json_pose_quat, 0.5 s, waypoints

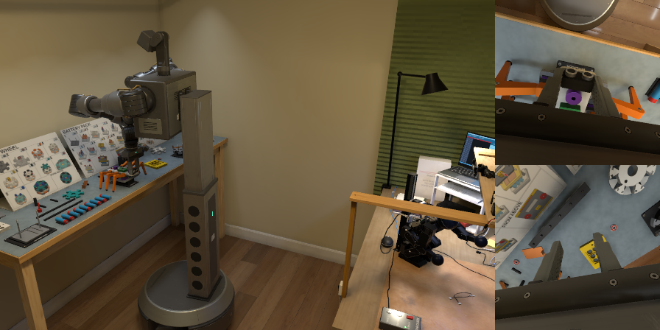R 451 -370 202, 0 0 -100, -65 -76 0, 45. L 265 6 89, 0 0 -100, 16 99 0, 41. Base. Camera -870 1767 900, 25 -90 -36, -96 -27 0
{"right": {"position": [0.451, -0.370, 0.202], "rotation": [0.000, -0.938, 0.346, -0.001], "gripper": 0.045}, "left": {"position": [0.265, 0.006, 0.089], "rotation": [0.002, -0.080, -0.997, -0.002], "gripper": 0.041}, "base": [0.000, 0.000, 0.000]}

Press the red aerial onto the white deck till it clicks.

{"left": {"position": [0.266, 0.006, 0.104], "rotation": [0.001, -0.078, -0.997, -0.002], "gripper": 0.056}}
